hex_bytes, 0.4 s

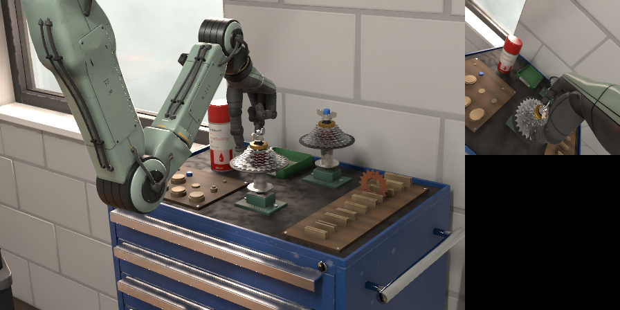R 14 487 1542, 0 100 -1, 53 1 85, 39, tips 19 16 148, 19 96 150, 8 53 90, -13 48 79. Base. Camera 656, -2 33 94, 100 5 0

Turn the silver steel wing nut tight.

7E38407FA8017FB608AAE800800800800800800800800800800800800800800800
